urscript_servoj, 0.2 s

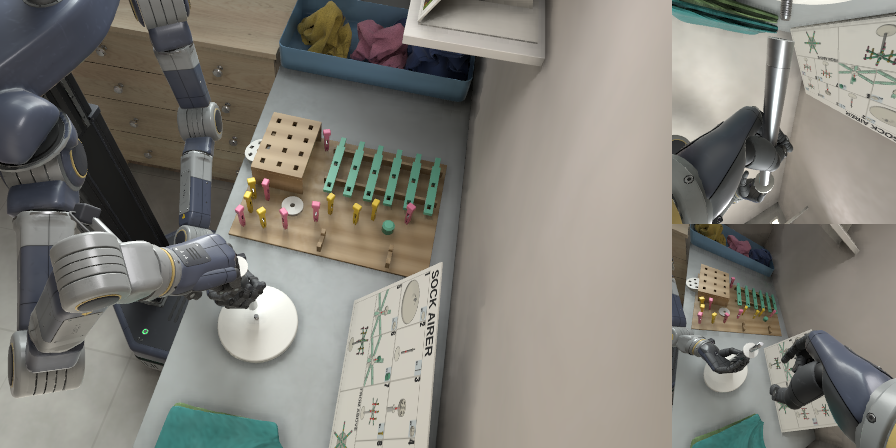R joints 65 74 -32 98 98 -115 -23, 390 -314 1203, 1 0 -100, 57 82 0, 24, tips 15 20 124, 15 74 125, 6 43 74, -10 40 66, -21 39 60. L joints -53 16 -21 60 -129 -50 3, 408 -219 995, 76 2 65, -24 94 26, 0, tips 12 -50 120, 19 -46 123, 4 -52 125, -12 -55 120, -27 -58 109. Torso joints 630. Base. Camera 623 -575 1893, -10 50 -86, 97 25 3
servoj([1.1360, 1.2949, -0.5575, 1.7118, 1.7166, -2.0141, -0.3972]) # right
rq_move(191) # right
set_thumb([0.015, 0.020, 0.124]) # right
set_index([0.015, 0.074, 0.125]) # right
set_middle([0.006, 0.043, 0.074]) # right
set_ring([-0.010, 0.040, 0.066]) # right
set_little([-0.021, 0.039, 0.060]) # right
servoj([-0.9285, 0.2854, -0.3719, 1.0468, -2.2474, -0.8786, 0.0521]) # left
rq_move(255) # left
set_thumb([0.012, -0.050, 0.120]) # left
set_index([0.019, -0.046, 0.123]) # left
set_middle([0.004, -0.052, 0.125]) # left
set_ring([-0.012, -0.055, 0.120]) # left
set_little([-0.027, -0.058, 0.109]) # left
set_torso([0.630])
set_base([0.000, 0.000, 0.0000])

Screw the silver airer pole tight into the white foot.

set_index([0.016, 0.074, 0.125]) # right
set_little([-0.021, 0.039, 0.059]) # right
servoj([-0.9351, 0.3063, -0.3742, 1.0023, -2.2647, -0.9261, 0.0310]) # left
set_thumb([0.017, -0.069, 0.109]) # left
set_index([0.020, -0.035, 0.117]) # left
set_middle([0.005, -0.043, 0.120]) # left
set_ring([-0.012, -0.053, 0.119]) # left
set_little([-0.026, -0.056, 0.108]) # left
